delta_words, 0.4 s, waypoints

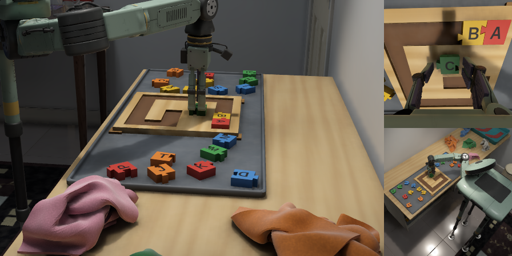R 23 459 1491, 0 100 0, -13 0 -99, 63. Base. Camera 517, 0 34 94, 100 -1 0

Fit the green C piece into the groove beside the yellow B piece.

R up 17 cw 31 close 9 B500500500
